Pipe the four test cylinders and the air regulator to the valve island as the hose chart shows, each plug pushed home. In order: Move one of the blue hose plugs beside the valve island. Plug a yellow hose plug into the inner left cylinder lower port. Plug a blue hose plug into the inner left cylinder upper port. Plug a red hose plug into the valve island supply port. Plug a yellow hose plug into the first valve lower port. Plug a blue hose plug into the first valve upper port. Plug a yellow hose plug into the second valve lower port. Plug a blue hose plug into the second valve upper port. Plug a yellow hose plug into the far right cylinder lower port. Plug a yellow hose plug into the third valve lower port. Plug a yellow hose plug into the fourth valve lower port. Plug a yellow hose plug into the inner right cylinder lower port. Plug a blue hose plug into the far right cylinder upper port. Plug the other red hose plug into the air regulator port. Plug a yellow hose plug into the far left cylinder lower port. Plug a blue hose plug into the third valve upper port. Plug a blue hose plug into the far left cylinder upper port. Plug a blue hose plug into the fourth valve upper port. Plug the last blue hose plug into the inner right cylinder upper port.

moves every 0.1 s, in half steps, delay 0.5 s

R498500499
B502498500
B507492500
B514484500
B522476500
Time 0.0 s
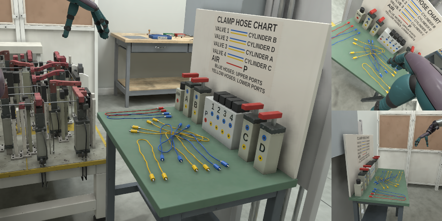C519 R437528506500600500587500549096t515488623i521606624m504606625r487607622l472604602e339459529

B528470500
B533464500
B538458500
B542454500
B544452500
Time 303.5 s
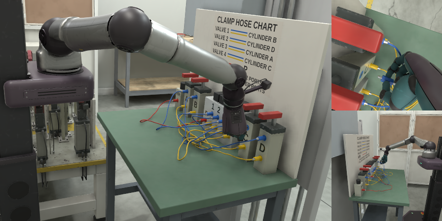C519 R566600505507556583522580444000t518536606i519558608m507545563r489542556l478542551e478516441

hold
R508498508499498504500
R519496516496496507500
R524496517
R520496516
R516498511
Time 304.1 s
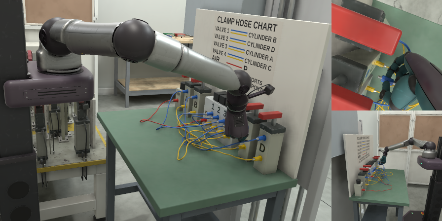C519 R568602508504552585522583449000t518536606i519558608m507545563r489542556l478542551e481523442

R512498508
R511498505
R509496507
R507496504
hold
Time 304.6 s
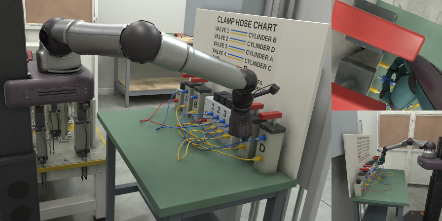C519 R571602510501553585520583448000t518536606i519558608m507545563r489542556l478542551e486524447

hold
hold
R503494503507500512500
R505492504511502526500
R509492507512502524500
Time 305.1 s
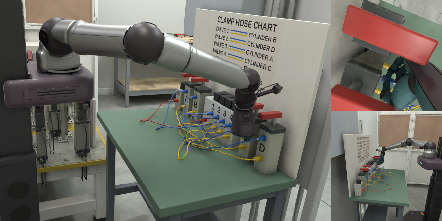C519 R573602511501553585520583448000t517536606i519558608m507545563r489542556l478542551e487524448

R512492508508502515500
R516492509
R520492512
R523492513
R525490513
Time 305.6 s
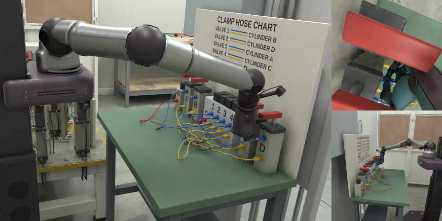C519 R573601511496550587511586451000t516536606i518558608m507545563r489542556l478542551e489527451

R522492512
hold
hold
hold
R507492504t506519488i505478486
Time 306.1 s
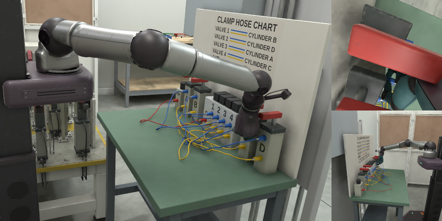C519 R575601512496548588508588453000t515537605i518558608m507545563r489542556l478542551e491529453

R498492499t502507496i501491496
Rt500499500i500501500
R496490499t500497500i500503500
R495488495t500495501i499504500
R494484486t502490500i499508499m500499505r500500503l501498503
R486472467t504488501i499508499m500498507r500499504l501497504
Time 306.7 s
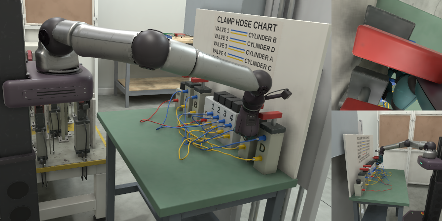C519 R576601512497548588508587452000t513537605i518559608m507545563r489542556l478542551e491529454

R473458447t504489501i499504499m500498508r501498507l500499504
R450436432500500500500t503490501m500500506r500500504l500499503
R426414432i500498500m500501504r500500504
R397414453t500492500m500501503r500500502l500500502
R380422460t500499500r500500502l501500502
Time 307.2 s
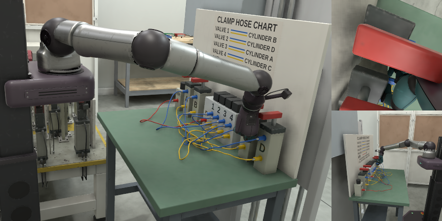C519 R575601512496548588509588453008t515532605i517566608m507544565r490542557l478541552e490529453

R370430466t499504500r500500502
R365434469t499505500l501500502
R370440474r500499501
R382448477t499502500
R409460485l500500501
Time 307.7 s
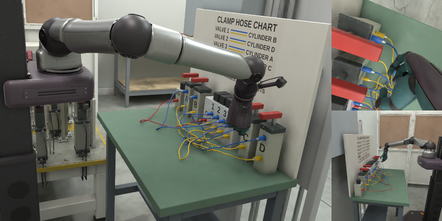C519 R560587499496548588509588453019t519522606i517567607m507543574r490541564l478540557e476517438

R434472490
R462484496
hold
R492496500
hold
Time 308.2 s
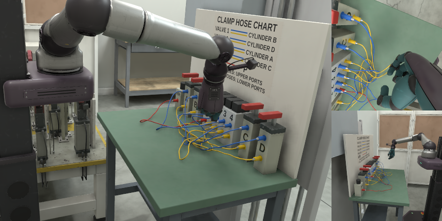C519 R536575494496548588509588453013t517527606i517567607m507543574r490540566l479540559e454505427

hold
hold
hold
hold
hold
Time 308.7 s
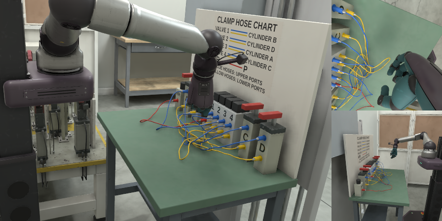C519 R532573493496548588509588453013t517527606i517567607m507543574r490540566l479539559e450504426

hold
hold
hold
hold
hold
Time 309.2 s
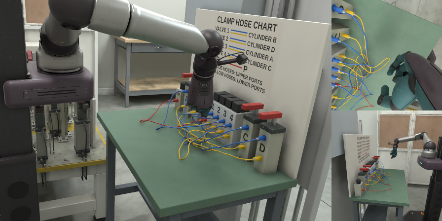C519 R532573493495548588508588453013t517527606i517567607m507543574r490540566l479539559e450504426

hold
hold
hold
hold
hold
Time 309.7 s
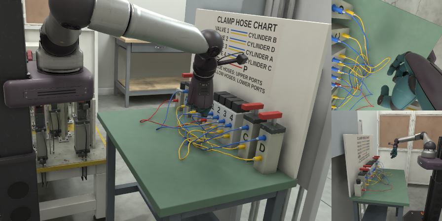C519 R532573493495548588508588453013t517527606i517567607m507543574r490540566l479539559e450504426

done
